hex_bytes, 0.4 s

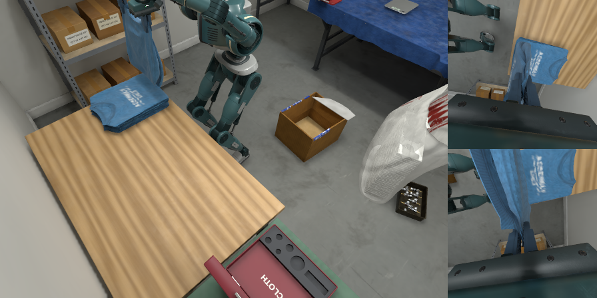R -451 637 1277, 0 100 -6, -76 -4 -65, 7. L -319 637 1117, -7 100 1, -76 -4 -65, 6. Base. Camera 1871, 0 80 60, 100 0 0

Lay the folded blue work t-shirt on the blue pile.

800800800800800800F16800800800800800800F1C81574B7F7
